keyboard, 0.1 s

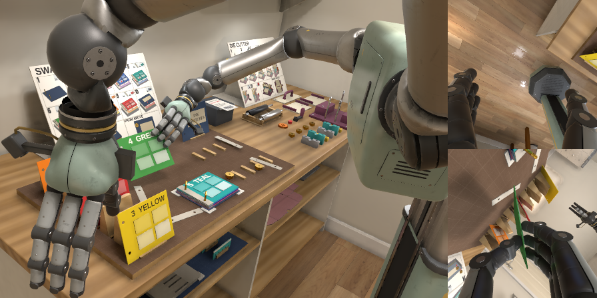R -109 473 1015, -30 34 -89, 55 -70 -46, 0, tips 0 -8 144, 23 7 147, 0 8 146, -23 6 146. L -122 341 409, 0 100 0, 16 0 99, 126, tips 0 76 145, 23 -74 147, 0 -74 147, -23 -74 147. Base. Camera 610, 6 43 90, 99 -14 0

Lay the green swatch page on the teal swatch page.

R> d26 f4 w1 k4 l7
